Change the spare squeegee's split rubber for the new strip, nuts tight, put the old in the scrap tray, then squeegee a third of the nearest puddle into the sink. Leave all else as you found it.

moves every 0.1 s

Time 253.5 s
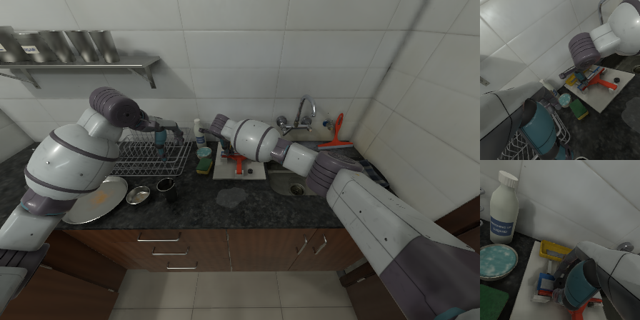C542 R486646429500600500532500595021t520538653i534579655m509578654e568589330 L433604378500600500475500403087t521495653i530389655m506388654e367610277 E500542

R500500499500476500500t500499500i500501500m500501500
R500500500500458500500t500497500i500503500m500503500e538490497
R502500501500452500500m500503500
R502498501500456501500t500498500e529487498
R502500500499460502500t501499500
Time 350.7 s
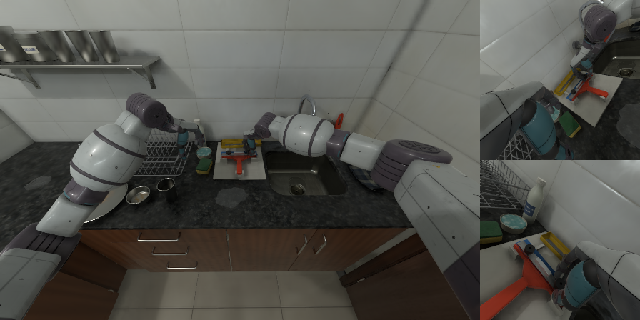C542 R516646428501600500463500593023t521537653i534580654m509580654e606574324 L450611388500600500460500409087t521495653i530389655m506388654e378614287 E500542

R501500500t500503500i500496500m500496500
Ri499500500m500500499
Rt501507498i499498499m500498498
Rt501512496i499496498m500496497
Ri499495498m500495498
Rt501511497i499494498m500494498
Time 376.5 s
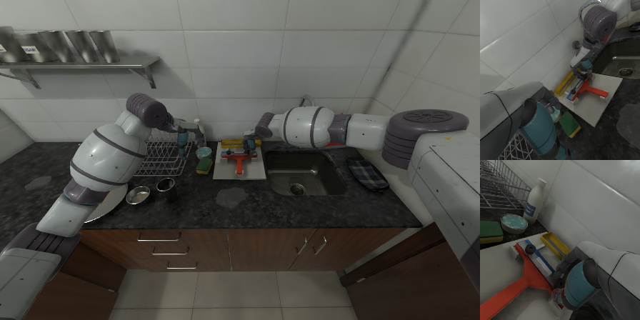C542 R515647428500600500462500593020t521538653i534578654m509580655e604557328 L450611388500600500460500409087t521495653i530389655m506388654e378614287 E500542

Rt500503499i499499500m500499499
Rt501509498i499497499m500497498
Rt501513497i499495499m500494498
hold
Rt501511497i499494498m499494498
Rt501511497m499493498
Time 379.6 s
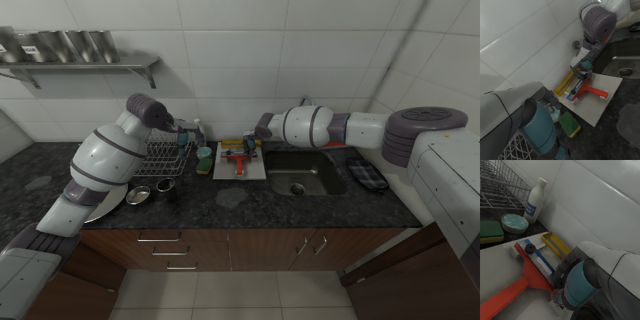C542 R515647429501600500462500593022t522537653i534579655m509580655e603556328 L450611388500600500460500409087t521495653i530389655m506388654e377614287 E500542

Rt500500499i500499500m500500499
Rt500505499i500498499m500498499
Rt501511497i499496498m500496498
Rt501513497i499495498m500495498
Rt501512497i499494499m500494498
hold
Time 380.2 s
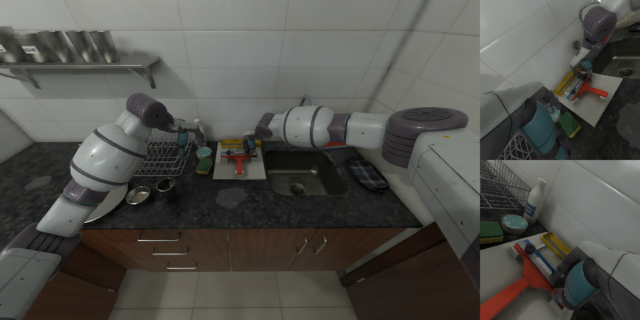C542 R515647429500600500462500593018t522539653i533577654m509579654e603556328 L450612388500600500460500409087t521495653i530389655m506388654e378614287 E500542

hold
hold
R501499499500511500500
R501499498500522500500e494496503
R499499499501533500500
R498499500501539499500
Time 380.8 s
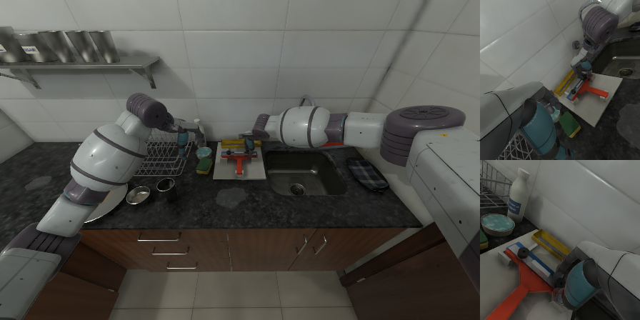C542 R515647428499600500488500599018t521539653i534577654m509579654e601555329 L450611388500600500460500409087t521495653i530389655m506388654e378614287 E500542

R498499500500543499500e470504511
R499499501500544499500
R498499501500545499500e457504513
R498501500500545498500
R498499500500542498500
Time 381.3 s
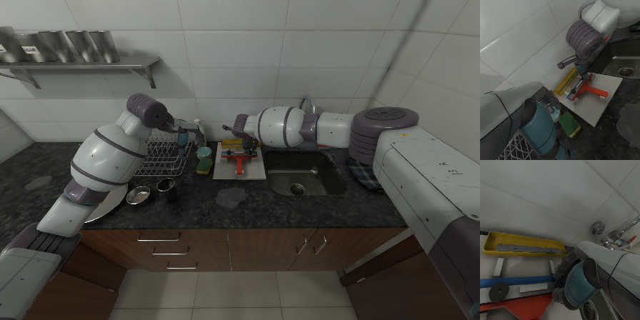C542 R515647429498600500560501580018t521539653i534576654m509579654e584559334 L450612388499600500460500409087t521495653i530389655m506388654e378614287 E500542

R499500499499537498500t502509498i499496499m499495499e456509508
R499500499499523499500t501503499i500499499m500498499
R500500499500508499500t500499500i500501500m501500500
R501500499500499499500m501501500
R501499500500494499500t500499500i500501500m500501500
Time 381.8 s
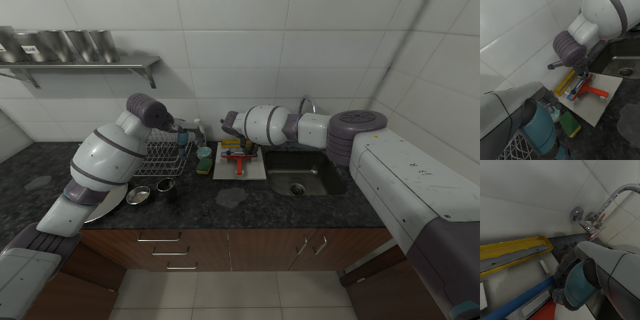C542 R515647428499600500583500556021t521537653i534578654m510580654e573561336 L450612388500600500460500409087t521495653i530389655m506388654e378614287 E500542

R501499500500475499500i500501500m500501500
R502500500500453500500t500498500i500503500m500503500e550487491
R503500499500441500500t500497500m500503500
R503499499500439501500e556488484
R502500499500447501500t500499500m500500499
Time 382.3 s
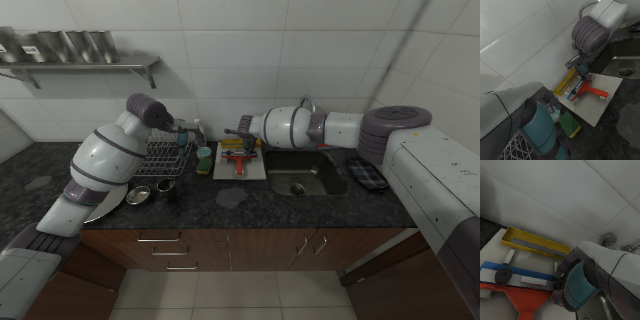C542 R515647429502600500522500597027t521534653i534581655m510583654e593557332 L450612388500600500460500409087t521495653i530389655m506388654e377614287 E500542

R501499500500456502500i500502500m500499500e530488490
R500500500499462502500t500499500
R501498501500469502500t501502501i500497500m499499501e514493495
R501499500500482502500t501504500i500495500m499496500
R500499500500493502500m500495500
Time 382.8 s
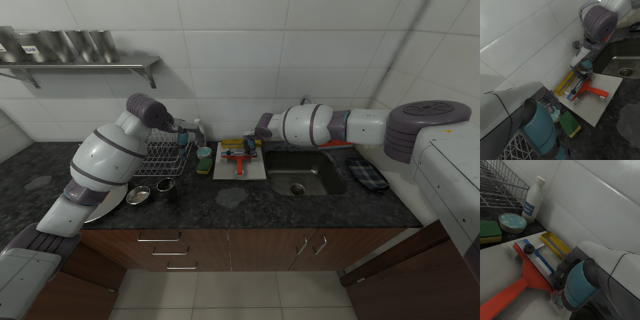C542 R516647428501600500465500594026t521535653i534581655m509582655e603552328 L450612388500600500460500409087t521495653i530389655m506388654e378614287 E500542

Rt500501500i500499500m500498500
Rt500503499i499498499m500500499
Rt501507498i499497499m500498499
Rm500499499
Rt501505499
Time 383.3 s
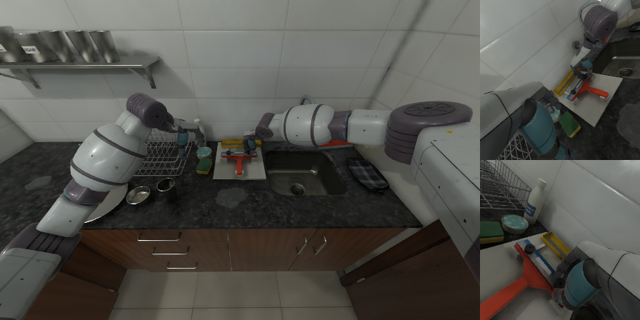C542 R515647428500600500462500593019t522539652i533578654m509579654e603553328 L450612388500600500460500409087t521495653i530389655m506388654e378614287 E500542

R500499500500503500500t500505499i500497499m500498499
R500499501500513500500t500507499i500496499
R500499501500524500500t501507498m500497499
R499500500500535500500t502508498i499495499m500496499e484500507
R498500499500541499500t502510498m499495499
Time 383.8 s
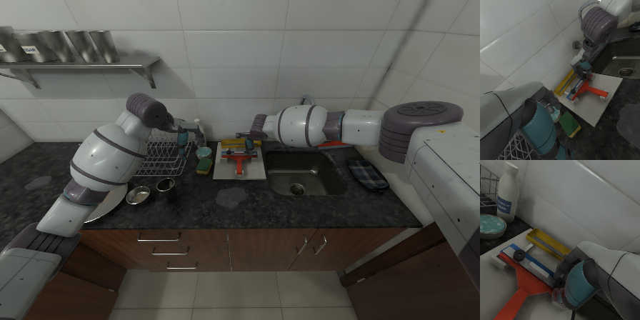C542 R516647428499600499499501600018t521540652i534578654m509579654e600553329 L450611388500600500460500409087t521495653i530389655m506388654e378613287 E500542

R497500499500544499500t502510497i499493498m499494498e467503512
R498500500500545499500t502511497
R498500500500546499500t502512497i499492498m500494498e456507512
R498501500500545498500
R498499500500541498500
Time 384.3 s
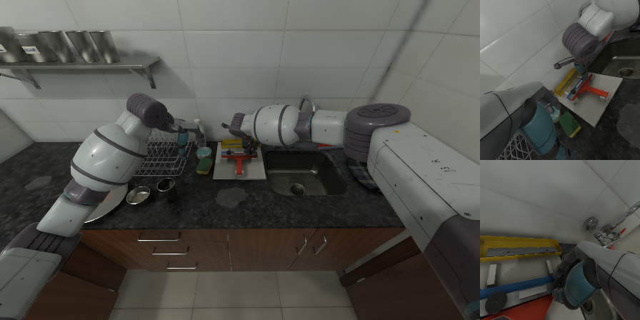C542 R515647429499600500570501572017t521540653i534577654m509578654e582557335 L450612388500600500460500409087t521495653i530389655m506388654e378614287 E500542

R498500499500533498500t501508498i499496499m500496499e460509507
R499500499500518498500t500502500i500499500m500499500
R500500499500504499500t500499500i500501500m500501500
R501500500499498499500
R501500500499489500500t500499499i500501499m500501499
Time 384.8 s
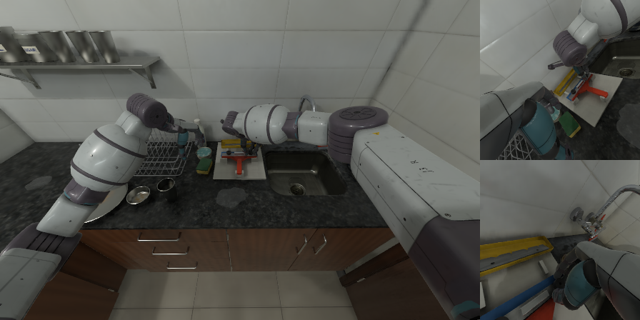C542 R515647429500600500582500557021t521538653i534578655m509579654e573559337 L450612388500600500460500409087t521495653i530389655m506388654e378614287 E500542

R500501501500468500500i500502500m500501500e533490495
R501500500500449500500t500497500i500504500m500504500
R502500498500440500500e559486485
R503499498500441501500t500497500i500502500
R502499499500449502500i500501500e541490487
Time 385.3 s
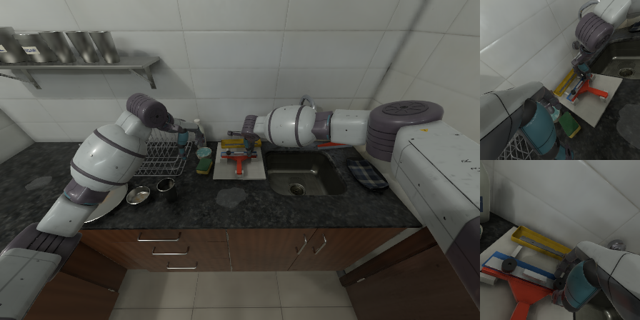C542 R515647429502600500508500600028t521534653i534582654m509583654e593554332 L450611388500600500460500409087t521495653i530389655m506388654e377614287 E500542

R500500500500458502500e527489491
R499500500500463502500
R500498501500472502500t501503501i499496500m500498501
R502500500500486502500i499495500m500496501
R501500500t501504500m500496500
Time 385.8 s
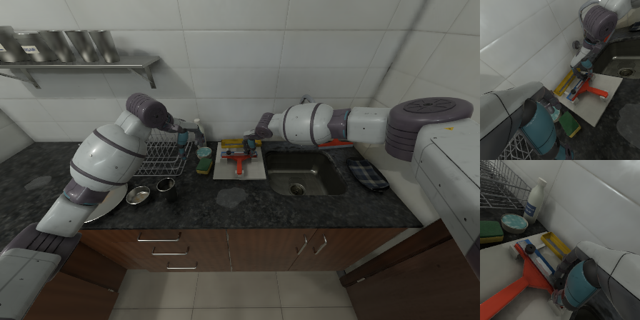C542 R515647428501600500462500593023t521536653i534579655m509581655e602551329 L450611388500600500460500409087t521495653i530389655m506388654e378614287 E500542

Rt500501500i500499500m500498500
Rt500503499i500499499m500499499
Rt501507498i500497499m500498499
Rt501505499
Rt501505499m500497499
R500500500500505500500t500506499i499497499e497496501
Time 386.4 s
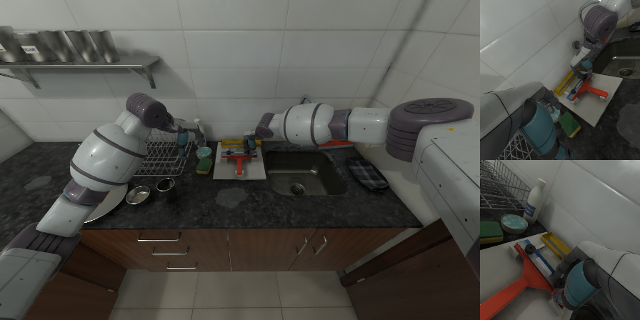C542 R515647428500600500463500593020t522538653i534578654m509579654e603551329 L450611388500600500460500409087t521495653i530389655m506388654e378614287 E500542

R500500500500515500500t500508498i499496499m500496498e493496503
R499500500500527500500
R499501499500536500500t501508498i499495499m500496499
R499500499500541499500t502510498i499494499m500495499e474503510
R499500500500544499500t503511497i499494498m500494498
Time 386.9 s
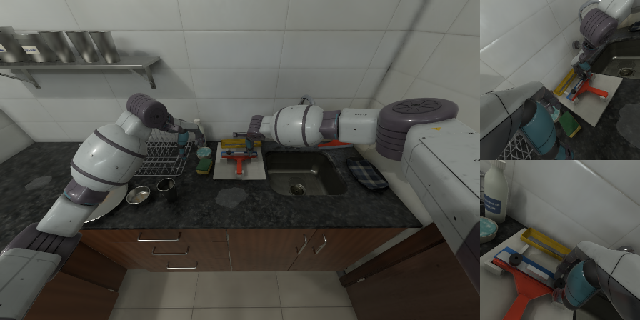C542 R515647428499600500510500600018t521539653i534577654m509579654e596552331 L450612388500600500460500409087t521495653i530389655m506388654e378614287 E500542

R498500501500545499500t502512497i499493498e459504513
R498500501500545499500
R499499500500544498500m499495498e453508511
R499500500499541498500
R498500500499530498500t501507498i499497499m500497499
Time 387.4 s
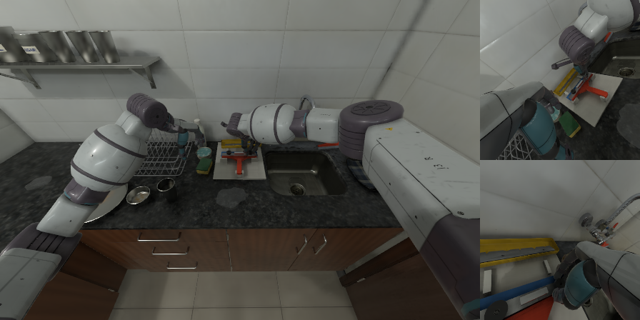C542 R515647429499600501576501565018t521539653i534577654m509578654e576556336 L450612388500600500460500409087t521495653i530389655m506388654e378614287 E500542

R499500500t500501500i500499500m501500500
R500500499500502499500t500499500i500501500
R500500499500497499500i500501500m500501500
R500500499500486500500t501499500i500501500e514493499
R500500500500464500500t500499500i500501500m500502500
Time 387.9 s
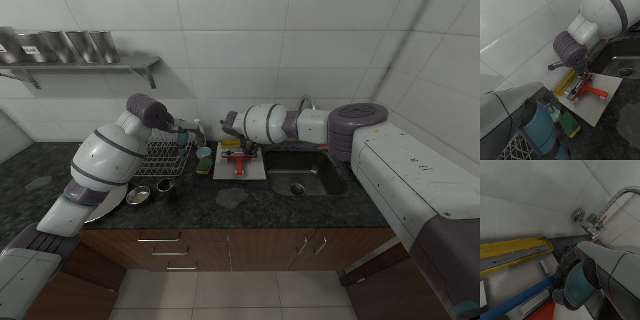C542 R515647429500600500579500561021t521537653i534579654m509579654e574557337 L450612388500600500460500409087t521495653i530389655m506388654e378614287 E500542

R502500500500446500500t500497500i500503500m500504500e556484489
R503500499500438501500i500504500
R503499499500442501500t500497500i500503500m500502500e552490484
R502499499500452502500
R500498500500461502500e524489491
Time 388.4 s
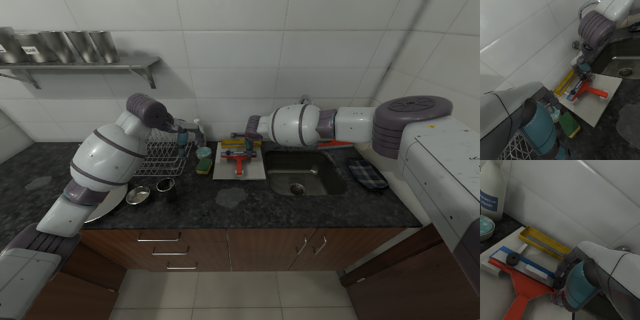C542 R515647428502600500498500600028t521534653i534582654m509583654e597551331 L450611388500600500460500409087t521495653i530389655m506388654e377614287 E500542

R501501500500465502500t501500500
R501499501500474502500t501504500i500497500m500497500e510494496
R502500501500487502500t501505500i500496500m500496500
Ri500495500m500496500
Rt500503500i500501500m500496500
